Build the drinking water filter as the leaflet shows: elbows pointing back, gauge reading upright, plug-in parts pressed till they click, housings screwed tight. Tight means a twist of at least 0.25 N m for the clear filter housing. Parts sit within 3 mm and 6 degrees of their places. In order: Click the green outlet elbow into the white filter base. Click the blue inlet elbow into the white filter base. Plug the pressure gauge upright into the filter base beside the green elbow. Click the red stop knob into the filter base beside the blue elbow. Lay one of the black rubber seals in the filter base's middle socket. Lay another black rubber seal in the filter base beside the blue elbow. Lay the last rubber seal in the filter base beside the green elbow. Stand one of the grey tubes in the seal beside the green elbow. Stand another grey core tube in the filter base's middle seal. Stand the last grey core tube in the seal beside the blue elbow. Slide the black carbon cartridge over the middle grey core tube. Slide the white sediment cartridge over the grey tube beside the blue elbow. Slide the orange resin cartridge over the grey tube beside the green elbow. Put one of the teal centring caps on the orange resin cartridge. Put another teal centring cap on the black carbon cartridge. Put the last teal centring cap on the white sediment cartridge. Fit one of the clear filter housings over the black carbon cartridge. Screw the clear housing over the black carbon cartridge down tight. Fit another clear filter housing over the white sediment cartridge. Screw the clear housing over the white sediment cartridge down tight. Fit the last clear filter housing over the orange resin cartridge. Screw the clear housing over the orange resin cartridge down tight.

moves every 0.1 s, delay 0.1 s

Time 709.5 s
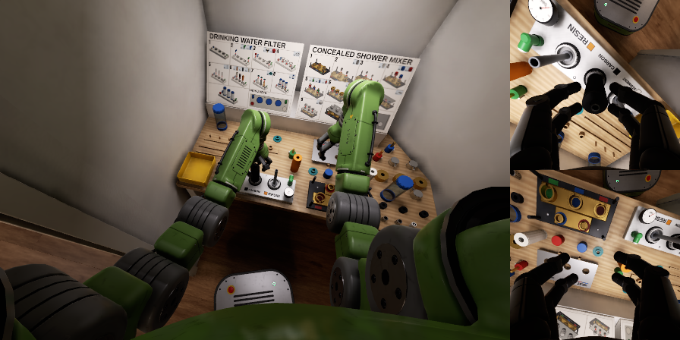C559 R568657359500600500400500491058t519458647i518533647m482532647r482468647e553618287 L497679355501600501411501454041t519528647i518472646m482472647r482528647e467621284

Rt500511500i500496500m500496500r500504500
Rt500501499m500498499
Rt500504499i500491498m500491498r500509498
Rt500503500i500499500m500499500r500501500
Rr500499500
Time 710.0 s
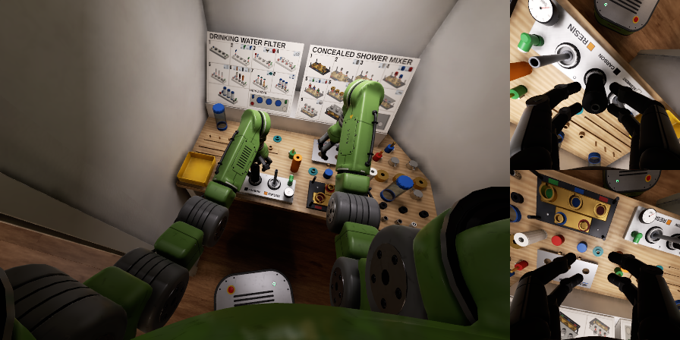C559 R568657359500600500400500491042t519467646i518525646m482525646r482475646e553618287 L497679355501600501411501454041t519528647i518472646m482472647r482528646e467621284

Rt500504500
Ri500496499m500496499r500503499
R503499498500501500500i500501500m500501500r500499500 L499495499
R511499498500502500500t500501500i500501500 L499488498
R523500498500504500500e509495502 L496477496e500498501
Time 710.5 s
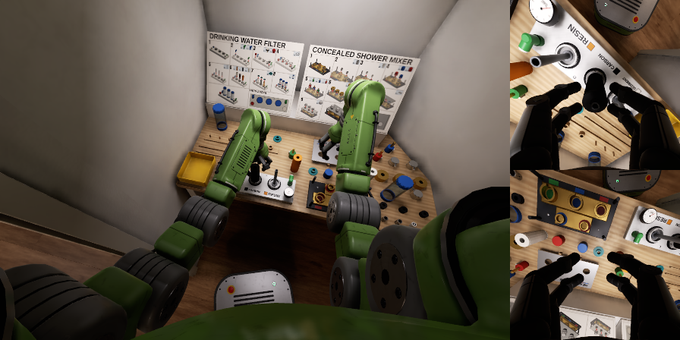C559 R570657359500600500400500493040t519471646i518527646m482527646r482473646e554618287 L497677355501600501411501454041t519529647i518472646m482472647r482528646e467621284

R536502496500507500500 L491468493500498500500
R547502495500509500500 L481466487500496500500
R554502496500509500500 L467472478499493500500
R557503497501510499500 L457480470499491500500
R556505498501510499500 L454486466499490501500
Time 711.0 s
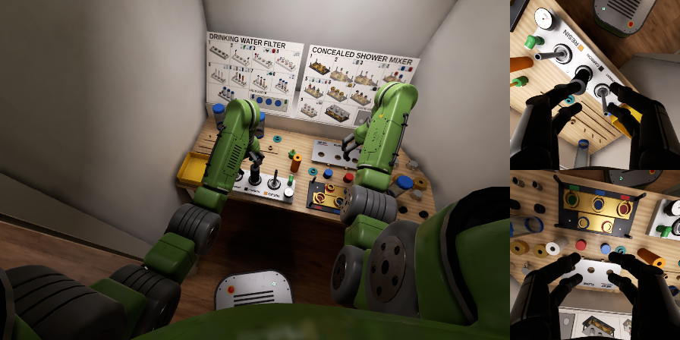C559 R595659358499600499400499508041t519472646i518528647m482528646r482472646e564616290 L484663347501600502416502446041t519529647i518472646m482472647r482528646e460622276

R553511497501510499500 L453491465499490501500
R548520496500509499500 L453494466499490501500
R536529496500507499500 L453496466498490501500
R519536498 L452497466498490501500
R506535499 L451498466499490500500
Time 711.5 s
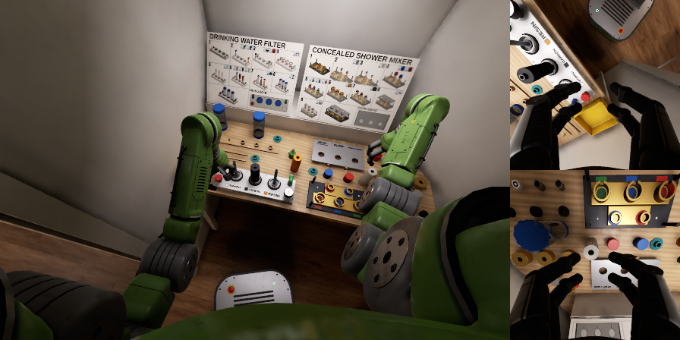C559 R617671357498600498402499522041t519472646i518528647m482528646r482472646e575617294 L460659329501600502427502432041t519529647i518472646m482472647r482528646e450624257

R499527499 L451497466499490500500
R498516499 L453496468499490501500
R498507499 L458496470498491501500
R499501499501500499500 L466497475498493501500
L476498482499495501500
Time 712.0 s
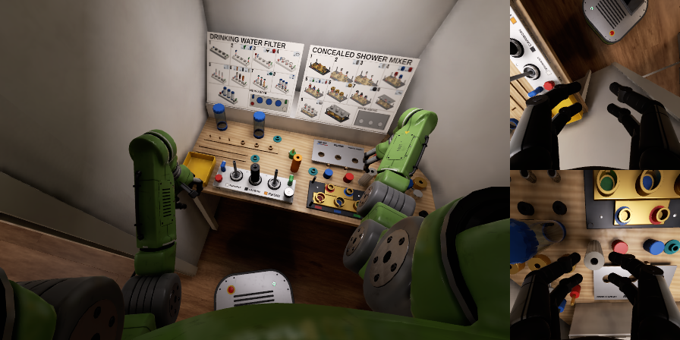C559 R618679357500600499402500522041t519472646i518528647m482528646r482472646e575620293 L439657314501600501439501421041t519529647i518472646m482472647r482528646e447622242

L485499489
L493500495
hold
hold
L499500499500499500500
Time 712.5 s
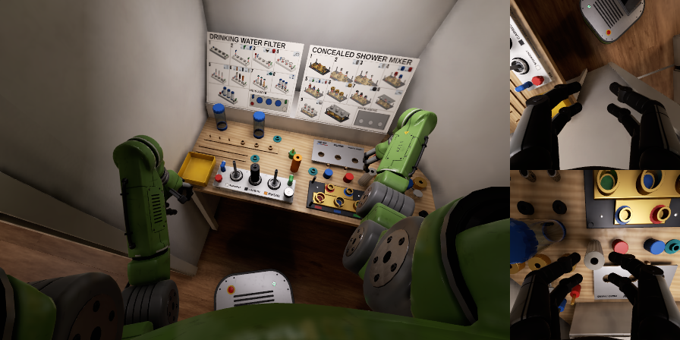C559 R617680357500600499402500522041t519472646i518528647m482528646r482472646e575620293 L435657311500600501440501420041t519529647i518472646m482472647r482528646e447622240

hold
hold
R499507497
R499514496501501500500
R499517496
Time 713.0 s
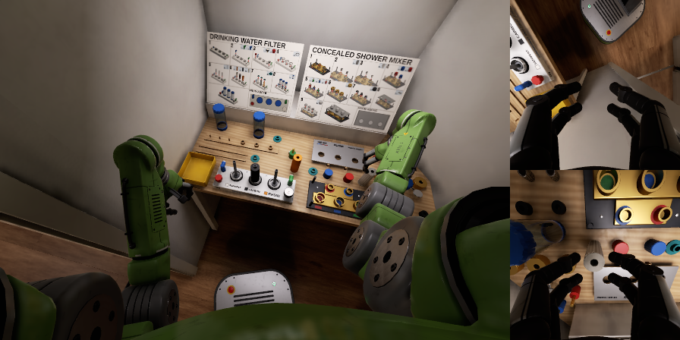C559 R617683357500600500402500522041t519472646i518528647m482528646r482472646e575621292 L435657311500600500441501419041t519529647i518472646m482472647r482528646e447622240

R499516497
R499510498
hold
hold
hold
hold
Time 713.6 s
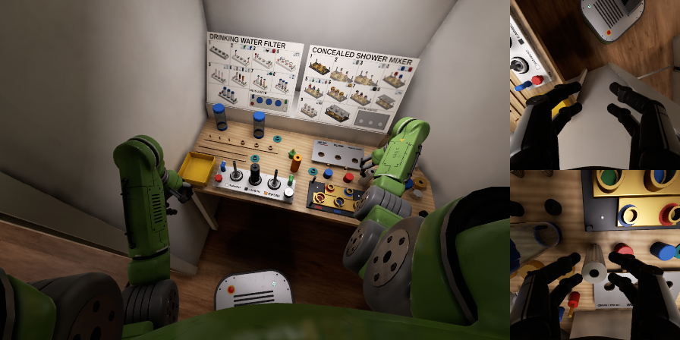C559 R617687356500600500403500522041t519472646i518528647m482528646r482472646e574623292 L435657311500600500441501419041t519529647i518472646m482472647r482528646e447622240

Rt500505500i500495500m500495500r500505500
Rt500511500i500489500m500489500r500511500
Rt500512500i500488500m500488500r500512500
Rt500512500i500488500m500488500r500512500
Rt500502499i500497499m500497499r500503499
Rt500502498i500494497m500494497r500506497
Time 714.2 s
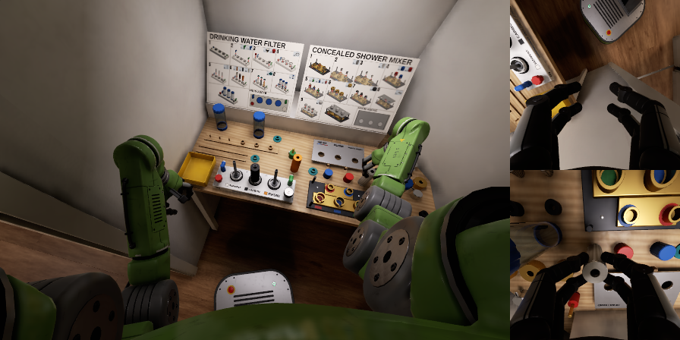C559 R617687356500600500403500522016t519485647i518516647m482518647r482482647e574623292 L435657311500600500441501419041t519529647i518472646m482472647r482528646e447622240

Rt500505497i500490495m500489495r500511495
Rt500507497i500490496m500488495r500512495
hold
Rm500491497r500512496
R499495499
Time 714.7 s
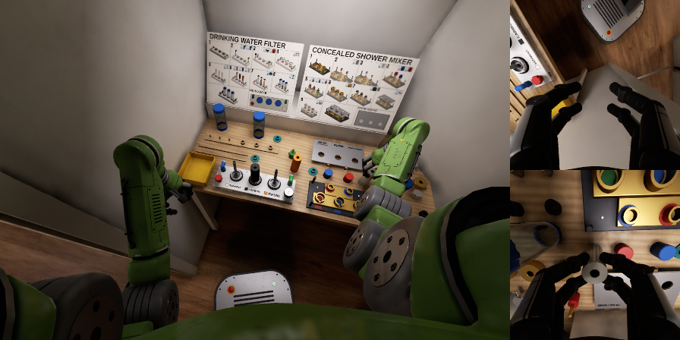C559 R617687356500600500403500522013t519486645i518514645m482515645r482483646e574623292 L435657311500600500441501419041t519529647i518472646m482472647r482528646e447622240

R499487499
R500476499
R500463499
R493456500500498500500
R480456500499495500500
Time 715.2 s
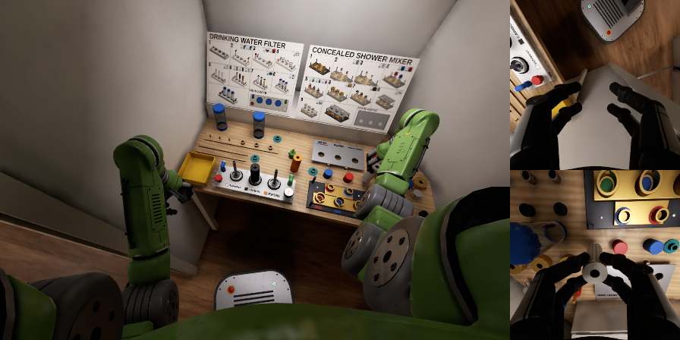C559 R616673356500600501402500521013t519486645i518514645m482516645r482484646e574620292 L435657311500600500441501419041t519529647i518472646m482472647r482528646e446622240

R466463500499492500500
R455471501499490500500
R448479502499488501500
R445485502499488501500
R445488502499487501500
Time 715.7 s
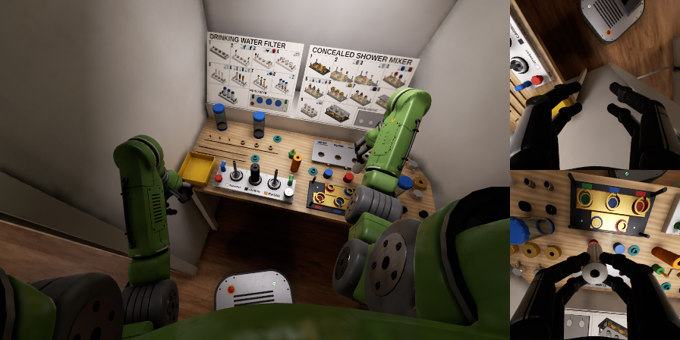C559 R594659357500600500400500504012t519486645i518514645m482515645r482484646e564618289 L435657311500600500441501419041t519529647i518472646m482472647r482528646e447622240

R446489501500487501500
R446489501500487501500
R444489500499487501500
R443488500499487500500
R444488500500487500500
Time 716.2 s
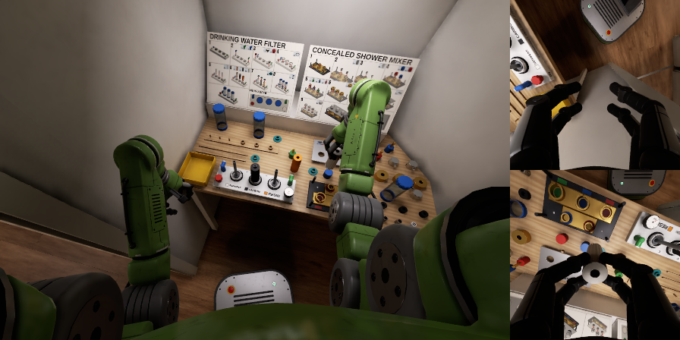C559 R565654358501600500402501480012t519486645i518514645m482515645r482484646e552617286 L435657311500600500441501419041t519529647i518472646m482472647r482528646e447622240

R445488500500487501500
R445488500499487501500t499504499
R445488501499487501500
R445488501500488501500
R445488500500488501500
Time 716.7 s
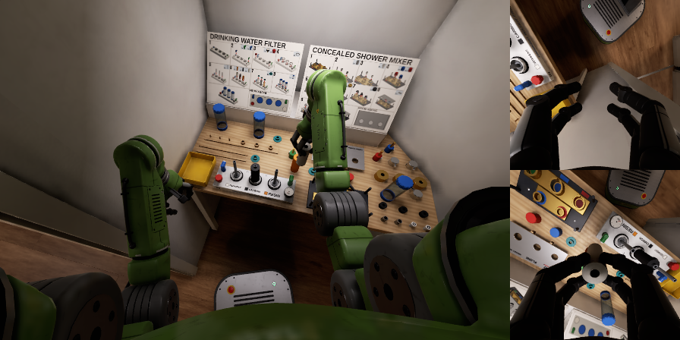C559 R536648359501600500409500458012t519486645i518514645m482515645r482484646e542612287 L435657311500600500441501419041t519529647i518472646m482472647r482528646e447622240

R445488500500487501500t499502499i501493498m501493498r501509497
R445488500500487501500i501495498m501494498r501508497
R445487500500487501500i501493498m501493498r501509497
R445488500500488501500t500504499i501492497m501491497r501510496
R445490501501488501500r501511496
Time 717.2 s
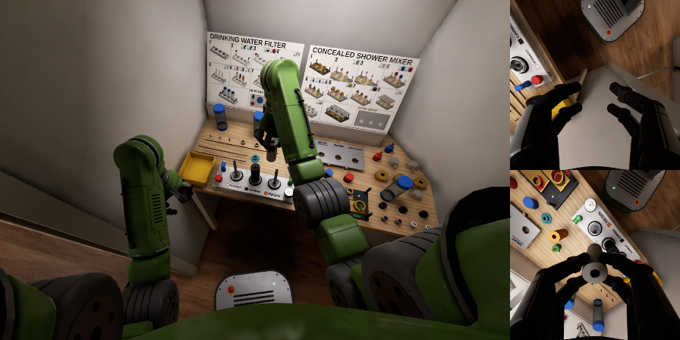C559 R507642359500600499422500438013t519486645i518514645m482515646r482484646e530606291 L435657311500600501441501419041t519529647i518472646m482472647r482528646e447622240

R446493501501487501500
R446496501500487501500
R452503501500489501500t499504498
R461513501501491501500
R475519501501493501500
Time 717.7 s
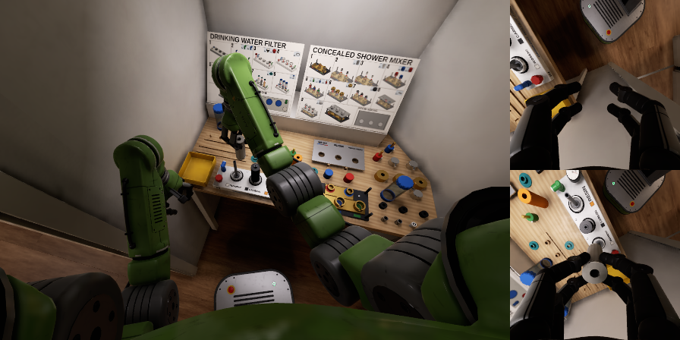C559 R481643360501600499436500423012t519486645i518514645m482515646r482484646e517605297 L435657311500600501441501419041t519529647i518472646m482472647r482528646e447622240

R490518499
R500513498
hold
hold
Rt499502499i501494497m501493497r501509496
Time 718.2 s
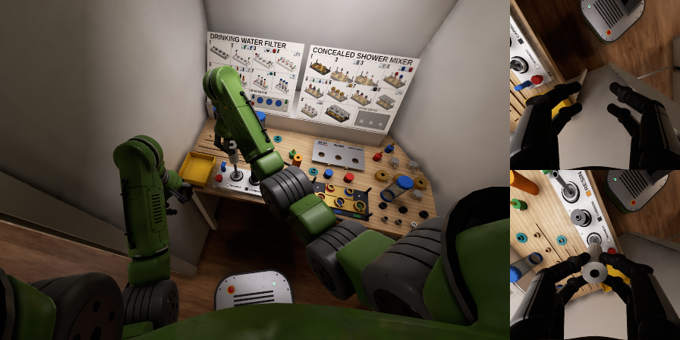C559 R477648360500600500439500421012t519486645i518514645m482515646r482484646e516609297 L435657311500600501441501419041t519529647i518472646m482472647r482528646e447622240

Rt499501500i501496499m501495498r501507497
Ri501496499m501495498r501507497
Ri501496499r501507498
Ri501495498m501495498r501507497
R501499499
R501501499
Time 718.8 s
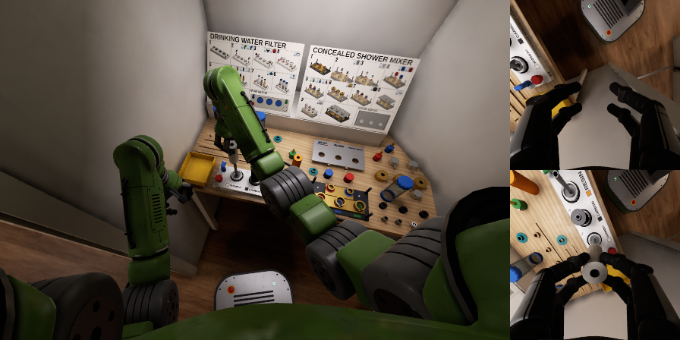C559 R478649360500600500439500421013t519486646i518515645m482515645r482484645e516609297 L435657311501600500441501419041t519529647i518472646m482472647r482528646e447622240

R501503499
R500505499
R500506499
R501505499
R502504499
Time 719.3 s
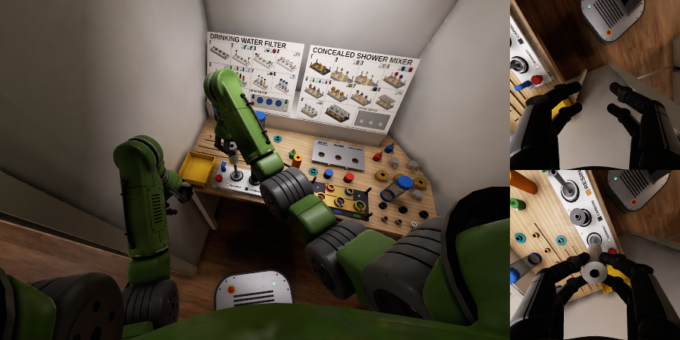C559 R477651360500600500439500421013t519486646i518514645m482515645r482484645e516611297 L435657311501600500441501419041t519529647i518472646m482472647r482528646e447622240

R502503498
Rt499503498i501495498m501494498r501509497
Ri501493498m501492498r501510497
Rt499504498i501492497m501491497r501511496
Ri501492497m501491497r501511496
Ri501492498m501491497r501511497 L501499499
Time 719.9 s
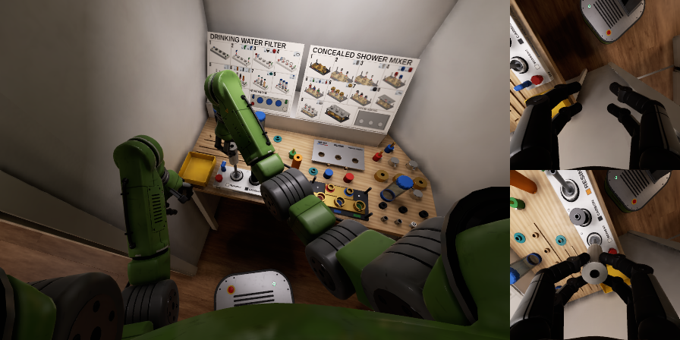C559 R477651361500600500439500421012t519486645i518514645m482515645r482484645e516611297 L435657311501600501441501419041t519529647i518472646m482472647r482528646e447622240

Ri501493498m501492498r501510497
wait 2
R501500499i501492497m501491497r501511496
R501497499
R502497499
R503497498
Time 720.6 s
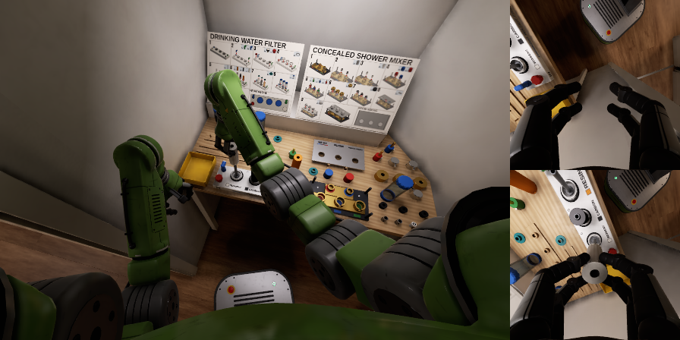C559 R477651361500600500439500421012t519486645i518514645m482515645r482484645e516610297 L435657311501600501441501419041t519529647i518472646m482472647r482528646e447622240

R503500497
R502502498
R501504498
R500503499t499503499i501494498m501493497r501509497
Rt499502500i501496499m501495498r501507498
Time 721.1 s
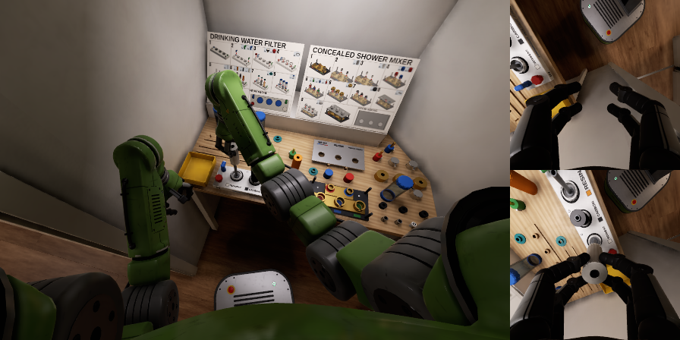C559 R478651360500600500439500421012t519486645i518514645m482515645r482484645e516611297 L435657311500600501441501419041t519529647i518472646m482472647r482528646e447622240

R501503499t499503499i501495498m501493498r501509497
Rt500504499i501493498m501492497r501510496
Ri501492498m501491497r501511496
Ri501492498m501491497r501511496
Rt499504499i501492497m501491497r501510496
Ri501492497m501492497r501510496
hold
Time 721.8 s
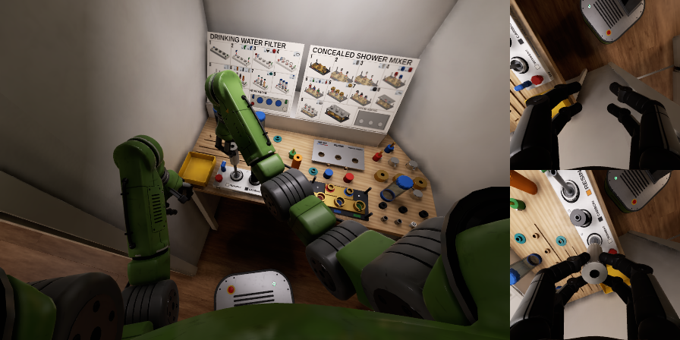C559 R478651361500600500439500421012t519486645i518514645m482515645r482484645e516611297 L435657311500600501441501419041t519529647i518472646m482472647r482528646e447622240

hold
R501500499
R501498499
R501497499
R500498498t499501499i501497499m501496499r501507498
Ri501496499m501496499r501507498
R501501498i501496499m501496499r501507498
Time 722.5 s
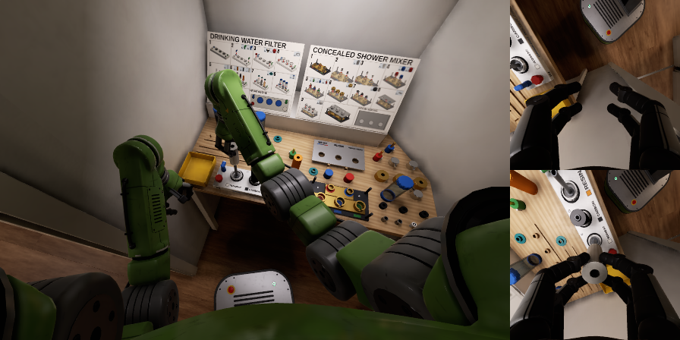C559 R478651360500600500439500421013t519485645i518514645m482515645r482484645e516611296 L435657311501600500441501419041t519529647i518472646m482472647r482528646e447622240

R501502498i501496499m501495499r501507498
R501503498
Rt499503500i501494498m501494498r501509497
R501503499t499504499i501493497m501492497r501510496
Rt499505499i501492497m501491497r501511496
Ri501492497m501491496r501511496
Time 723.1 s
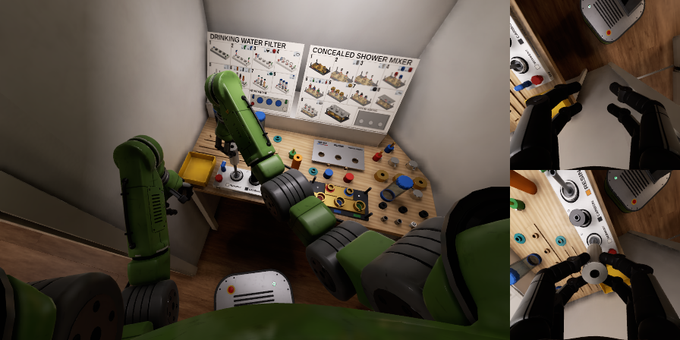C559 R478651360500600500439500421012t519486645i518514645m482515645r482484645e516611297 L435657311501600501441501419041t519529647i518472646m482472647r482528646e447622240

Ri501492498m501491497r501510497
Ri501492497m501491497r501510496
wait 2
R501500499
R501497499
R500497499
Rt499502499i501496499m501496498r501506498
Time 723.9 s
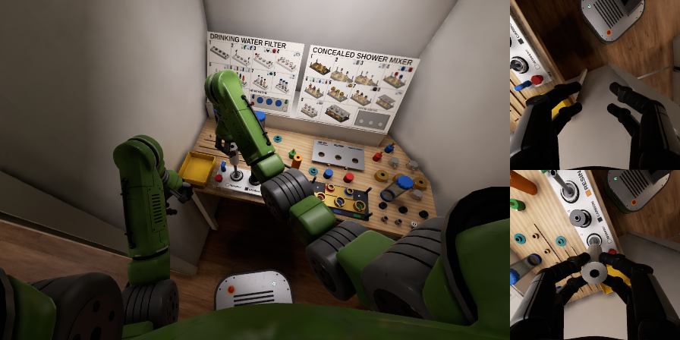C559 R478651360500600500439500421012t519486645i518514645m482515645r482484645e516611297 L435657311501600500441501419041t519529647i518472646m482472647r482528646e447622240

R500500499i501496499m501496498r501506498
R501502499i501496499m501495498r501506498
R501503499i501496498m501495498r501507498
R502504499
Ri501494498m501493498r501508498
